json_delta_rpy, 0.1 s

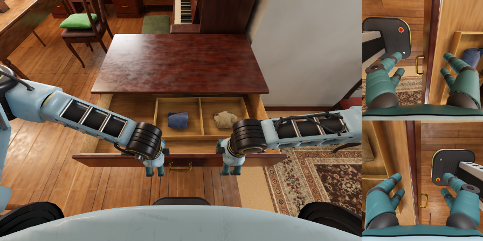R 292 -162 165, 7 -1 -100, -100 -1 -7, 80, tips 18 -48 131, 19 48 131, -19 48 131, -19 -48 131. L 290 84 165, 11 0 -99, 99 2 11, 79, tips 19 48 131, 19 -48 131, -19 -48 131, -19 48 131. Base. Head 0 58. Camera 122 -1 706, 53 0 -85, 0 -100 0

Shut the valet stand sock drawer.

{"left": {"position": {"x": -11.0, "y": 0.9, "z": -8.8}, "rotation": {"roll": 0.1, "pitch": -2.3, "yaw": -0.3}, "grip": 0.50, "thumb": {"thumb_x": 0.0, "thumb_y": -3.6, "thumb_z": 0.0}, "index": {"index_x": 0.0, "index_y": 3.4, "index_z": 0.0}, "middle": {"middle_x": 0.0, "middle_y": 3.0, "middle_z": 0.0}, "ring": {"ring_x": 0.0, "ring_y": -3.4, "ring_z": 0.0}}}
